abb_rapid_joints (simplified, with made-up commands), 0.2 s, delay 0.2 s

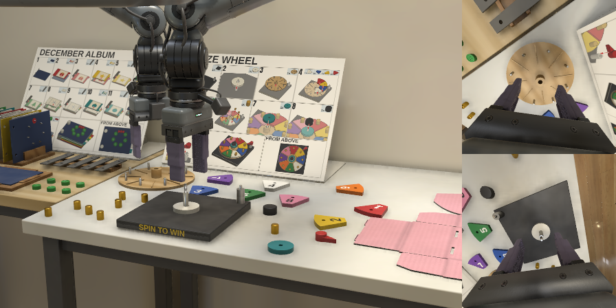R joints 79 6 -115 112 -70 -20 115, 272 -6 96, 0 0 -100, -99 17 0, 61. L joints 82 30 -117 88 -59 -6 17, 478 189 70, 0 0 -100, 75 -67 0, 69. Torso joints 597. Base. Camera -765 -542 421, 89 39 -24, 40 -92 -1
T_ROB_R: MoveAbsJ [78.6,6.1,-114.6,112.5,-70.1,-20.4,115.1], v10, fine, tool0;
T_ROB_R: g_MoveTo 60.9;
T_ROB_L: MoveAbsJ [82.3,29.9,-116.8,88.1,-59.4,-5.6,16.5], v10, fine, tool0;
T_ROB_L: g_MoveTo 68.8;
Set_torso [596.6];
Set_base [0.0,0.0,0.0];

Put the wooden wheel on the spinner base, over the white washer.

T_ROB_R: MoveAbsJ [83.2,18.4,-119.0,115.9,-64.0,-19.0,82.0], v300, fine, tool0;
T_ROB_L: MoveAbsJ [80.4,27.6,-117.6,85.3,-57.6,-5.9,12.8], v60, fine, tool0;
T_ROB_L: g_MoveTo 39.8;
Set_base [-0.2,0.1,0.0];
